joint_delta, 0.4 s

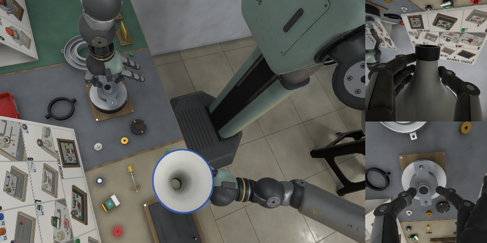R joints 108 15 -125 99 -58 12 -8, 514 -77 106, 0 -1 -100, -100 0 0, 36, tips 0 -27 145, 23 100 131, 0 26 146, -23 101 131. L joints 23 89 -96 132 55 4 -44, 427 282 174, 89 -44 -12, 45 89 3, 38, tips 0 29 145, 23 -25 146, 0 -26 146, -23 -33 146. Torso joints 754. Base. Camera 550 296 766, -30 -26 -92, -92 35 20

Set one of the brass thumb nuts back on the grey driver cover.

R536634482678491432516501t500500500i500503498m500501500r500501499 L500500500500500500501485t500491498i500504499m500508498r500505499 B500500500
